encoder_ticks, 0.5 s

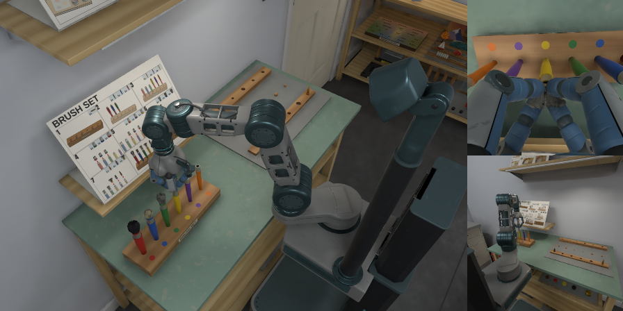R joints -42 15 13 91 -7 79 -12, 502 292 205, -6 -1 -100, 69 72 -5, 13, tips 0 -14 156, 15 0 157, 0 17 156, -17 0 157. Torso joints 593. Base. Camera -86 751 1184, 39 -52 -76, -80 -60 0
1572,2214,2200,3082,1965,2947,1915,13,0,-14,156,15,0,157,0,17,156,-17,0,157,593,0,0,2048

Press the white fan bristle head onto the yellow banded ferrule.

1572,2215,2198,3084,1957,2950,1922,0,0,6,143,-19,0,133,0,-15,134,16,0,133,593,0,0,2048
